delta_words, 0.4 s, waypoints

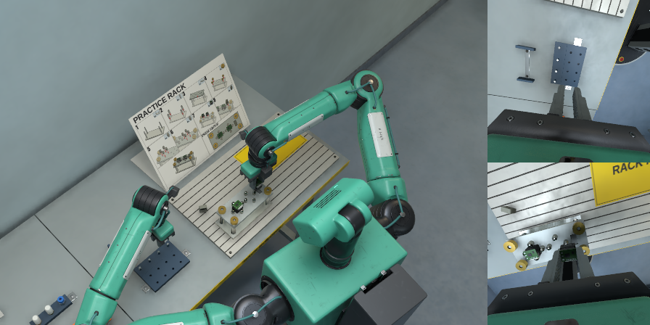R 105 1470 949, 1 100 0, 75 0 66, 27. L -184 1434 722, 0 100 0, 72 0 -69, 16. Base. Camera 1616, 4 82 57, 100 -4 0

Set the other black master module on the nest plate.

R left 20 down 7 near 18 ccw 5 close 27 L right 0 tipaway 0 B500500500
